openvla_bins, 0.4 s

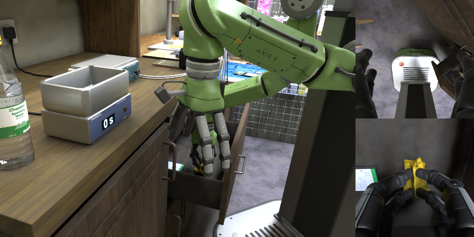R 94 173 1078, -5 92 40, 95 17 -28, 1, tips 18 -8 147, 18 9 146, -18 8 147, -18 -7 148. L 37 60 565, -4 92 40, -44 -37 81, 126, tips 18 74 147, 18 -74 147, -18 -74 147, -18 74 147. Camera 1022, 5 -92 -40

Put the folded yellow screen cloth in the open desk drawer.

127 130 128 128 128 128 0 128 128 128 128 128 128 128 128 128 128 128 128 128 128 128 128 128 128 255 128 128 128 128 128 128 128 128 128 128 128 128
